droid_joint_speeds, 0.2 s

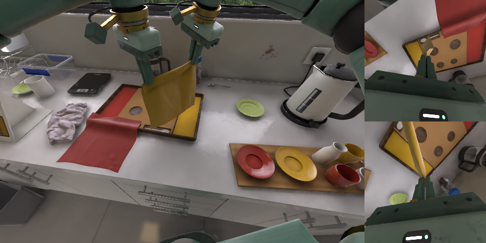R joints 123 28 -96 76 -111 103 -106, 613 -149 260, 25 10 -96, 81 52 26, 6. L joints 118 10 -84 76 148 -124 55, 516 7 260, 3 -4 -100, 84 54 0, 2. Torso joints 271. Base. Head -12 48. Camera 171 -16 454, 65 -14 -74, -21 -98 0

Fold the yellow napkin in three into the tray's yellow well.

[-0.14, -0.12, 0.06, -0.43, 0.12, -0.25, -0.67, 0.99, 0.06, -0.14, -0.11, -0.17, -0.07, 0.17, 0.35, 1.00, 0.000, 0.000, 0.000, 0.00, 0.00, 0.00]
